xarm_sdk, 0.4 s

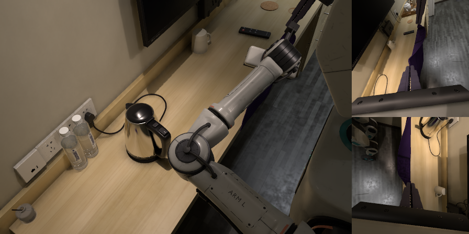R 372 -534 1098, 33 19 -93, 94 -16 30, 3. L 370 -267 1097, 35 -60 -72, -94 -28 -21, 4. Camera 151 481 1739, 39 -53 -75, -84 -54 -5
right.set_servo_cartesian([371.7, -534.5, 1098.0, 162.2, -13.3, 84.3])
right.set_gripper_position(21)
left.set_servo_cartesian([370.3, -267.0, 1097.4, -163.3, -41.5, -84.5])
left.set_gripper_position(24)

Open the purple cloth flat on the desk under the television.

right.set_servo_cartesian([371.8, -534.3, 1097.8, 162.2, -13.3, 84.3])
right.set_gripper_position(37)
left.set_servo_cartesian([370.5, -266.8, 1097.2, -163.4, -41.5, -84.3])
left.set_gripper_position(2)
